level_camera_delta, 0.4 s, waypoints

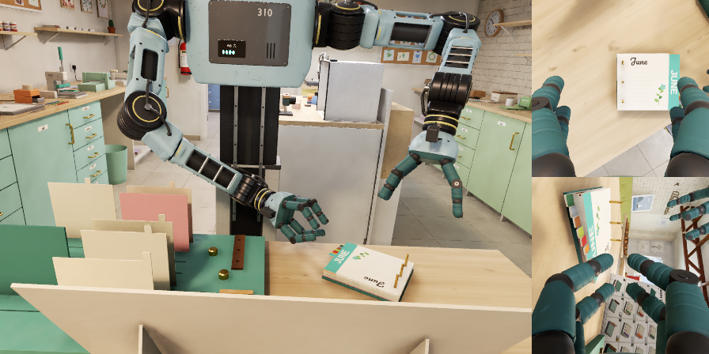R 128 369 720, 75 12 -65, 13 -99 -3, 13, tips 19 -14 131, 19 15 131, -19 14 131, -19 -15 131. L 305 261 636, -23 91 -36, -84 0 54, 112, tips 18 66 131, 19 -66 131, -19 -66 131, -19 66 131. Base. Camera 441, 1 33 94, 100 -4 0

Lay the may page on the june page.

R434398490481460534500t500500500i500499500m500501500r500500500 L500500500t500500500i500500500m500500500r500500500 B500500500
